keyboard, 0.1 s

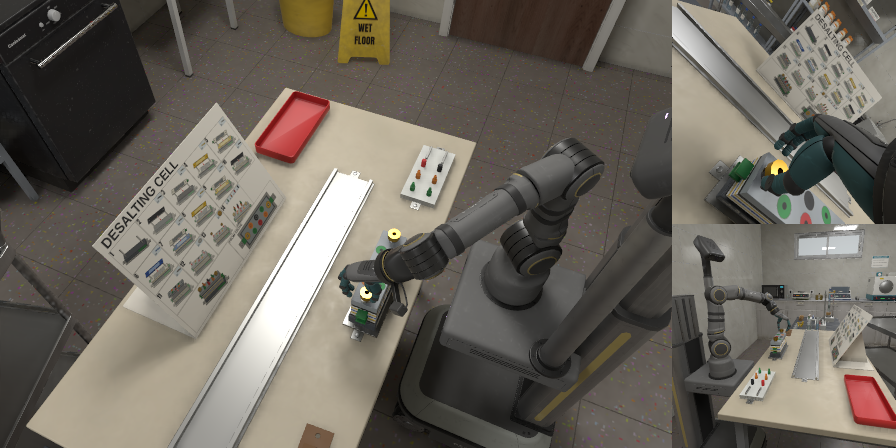R 42 913 504, 0 100 0, -90 0 43, 36, tips 11 10 104, 20 57 105, 5 59 105. Base. Camera 1033, 0 80 60, 100 0 0

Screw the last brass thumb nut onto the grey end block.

> a5 w2 q1 x1 thumb 1 1 0
